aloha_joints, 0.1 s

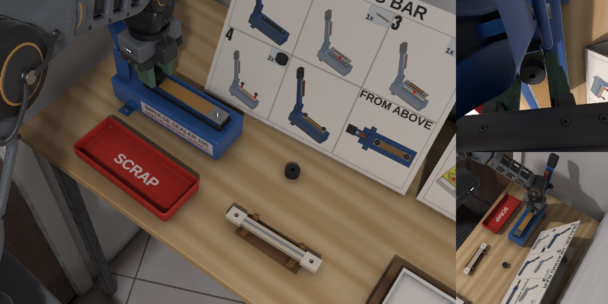R joints -18 33 85 0 61 -71, 551 162 95, 1 0 -100, 100 -2 1, 31. Torso joints 405. Camera 107 -375 815, 45 37 -81, 65 -76 2
[-0.317, 0.584, 1.481, 0.000, 1.071, -1.233, 0.33, 0.405]

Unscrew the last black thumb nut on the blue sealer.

[-0.315, 0.587, 1.475, 0.006, 1.077, -0.759, 0.33, 0.405]
